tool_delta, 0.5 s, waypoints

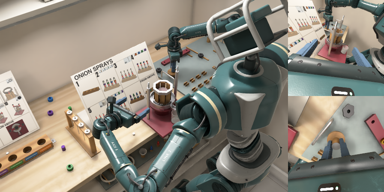R 130 985 1319, 0 100 0, -10 0 99, 23. L -60 854 893, 57 21 79, 81 0 -58, 109. Base. Camera 1057, -2 67 74, 100 3 0

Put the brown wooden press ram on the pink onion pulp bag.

R495458396501500495494 L500500500 B500500500
